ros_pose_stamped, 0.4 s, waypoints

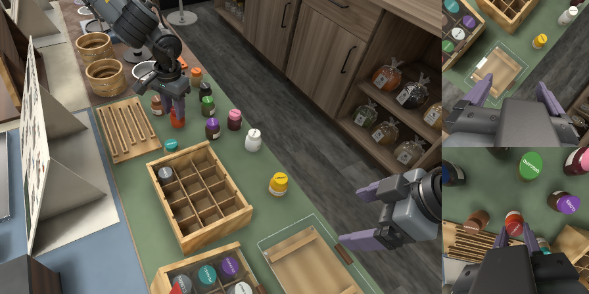R 193 -239 868, 0 1 -100, 25 97 1, 33. L 430 229 969, -11 -41 -91, -97 25 0, 94. Base. Camera 711 61 1415, -61 -19 -77, -31 95 1
right_pose: {position: {x: 0.1928, y: -0.2389, z: 0.8684}, orientation: {x: -0.125, y: -0.992, z: -0.003, w: 0.001}}
right_gripper: {position: 0.0327}
left_pose: {position: {x: 0.4299, y: 0.2287, z: 0.9686}, orientation: {x: 0.597, y: -0.772, z: 0.132, w: 0.171}}
left_gripper: {position: 0.0940}
base: {forward: 0.0000, left: 0.0000, turn_left: 0.000}

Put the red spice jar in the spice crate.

right_pose: {position: {x: 0.2022, y: -0.2302, z: 0.9364}, orientation: {x: -0.146, y: -0.989, z: 0.002, w: -0.001}}
right_gripper: {position: 0.0227}
left_pose: {position: {x: 0.4301, y: 0.2283, z: 0.9686}, orientation: {x: 0.597, y: -0.772, z: 0.132, w: 0.171}}
base: {forward: 0.0000, left: -0.0002, turn_left: 0.000}
